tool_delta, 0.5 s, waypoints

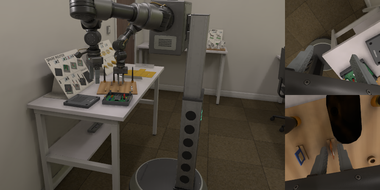R -158 565 1853, 0 100 0, 100 0 6, 22. L -239 358 1220, -1 100 0, -48 0 88, 80. Base. Camera 596, 1 34 94, 100 -2 0

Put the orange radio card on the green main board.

R500500500500500500478 B500500500
